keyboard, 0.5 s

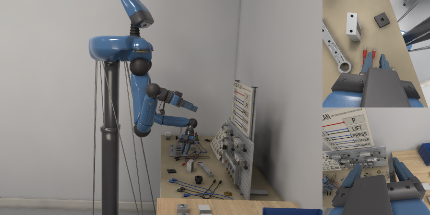R 170 280 1657, 92 38 12, 13 0 -99, 94. L 184 695 2198, -26 84 -48, -88 0 48, 24. Base. Camera 785, 1 17 99, 100 -3 0

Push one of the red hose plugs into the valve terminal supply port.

B 11 -6 0.0
